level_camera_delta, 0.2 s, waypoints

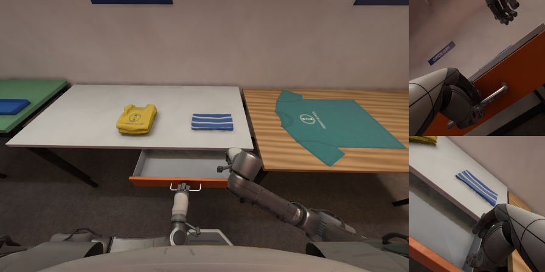R 123 611 327, 0 100 0, 0 0 100, 42, tips 14 22 134, 25 80 136, 6 80 135, -12 80 131. L -94 761 253, 0 74 67, 0 67 -74, 5, tips 17 -41 132, 24 -62 134, 6 -63 134, -11 -64 132. Base. Head 0 50. Camera 1502, 0 77 64, 100 0 0

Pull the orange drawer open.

R500500500500500500499t500500500i500500500m500500500r500500500 L501499493500500500495t504466481i498519491m500507496r500506498
